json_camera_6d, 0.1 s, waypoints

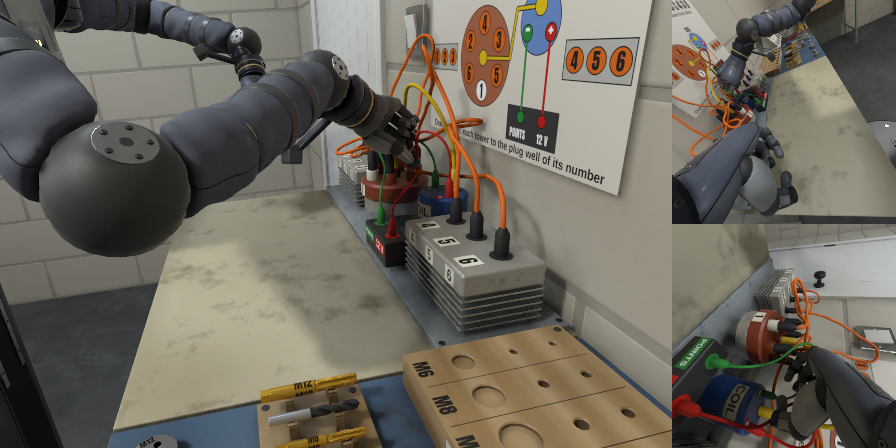R 126 -95 699, 80 56 23, -1 -37 93, 11, tips 17 29 107, 17 66 108, 6 44 74, -10 40 66, -21 39 59. L -173 -175 948, -8 96 28, -53 -28 80, 11, tips 17 -29 106, 18 -65 107, 7 -44 74, -10 -40 66, -22 -39 59. Base. Camera 321, -6 -93 -37
{"right": {"position": [0.126, -0.095, 0.699], "rotation": [-0.600, 0.745, 0.292, -0.007, -0.370, 0.929], "gripper": 0.011, "thumb": [0.017, 0.029, 0.107], "index": [0.017, 0.066, 0.108], "middle": [0.006, 0.044, 0.074], "ring": [-0.010, 0.040, 0.066], "little": [-0.021, 0.039, 0.059]}, "left": {"position": [-0.173, -0.175, 0.948], "rotation": [-0.843, 0.081, -0.531, -0.531, -0.281, 0.800], "gripper": 0.011, "thumb": [0.017, -0.029, 0.106], "index": [0.018, -0.065, 0.107], "middle": [0.007, -0.044, 0.074], "ring": [-0.010, -0.040, 0.066], "little": [-0.022, -0.039, 0.059]}, "base": [0.000, 0.000, 0.000]}

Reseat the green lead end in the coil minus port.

{"right": {"position": [0.139, -0.088, 0.702], "rotation": [-0.598, 0.746, 0.293, -0.007, -0.370, 0.929], "gripper": 0.011, "thumb": [0.018, 0.028, 0.106], "index": [0.017, 0.065, 0.107], "middle": [0.006, 0.044, 0.074], "ring": [-0.010, 0.040, 0.066], "little": [-0.021, 0.039, 0.059]}, "left": {"position": [-0.173, -0.175, 0.949], "rotation": [-0.843, 0.080, -0.532, -0.531, -0.281, 0.799], "gripper": 0.011, "thumb": [0.017, -0.029, 0.106], "index": [0.017, -0.065, 0.107], "middle": [0.007, -0.044, 0.072], "ring": [-0.010, -0.040, 0.065], "little": [-0.021, -0.039, 0.059]}, "base": [0.000, 0.000, 0.001]}
